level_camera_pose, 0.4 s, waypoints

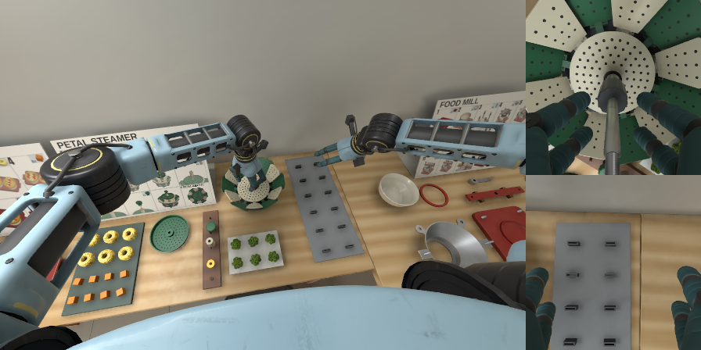R 247 531 414, -8 91 42, 98 0 19, 112, tips 18 -66 131, 19 65 131, -19 65 132, -19 -65 131. L -48 583 352, 0 100 0, 75 0 -66, 40, tips 19 28 131, 19 -28 131, -19 -28 131, -19 28 131. Base. Head -9 57. Camera 705, 0 84 54, 100 0 0
R562633353492591542598500519112t500500500i500500500m500500500r500500500 L488646338500600500575500434040t500500500i500500500m500500500r500500500 B500500500 E500500

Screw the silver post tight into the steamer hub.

Ri500501500 L491646337500600500600500502041
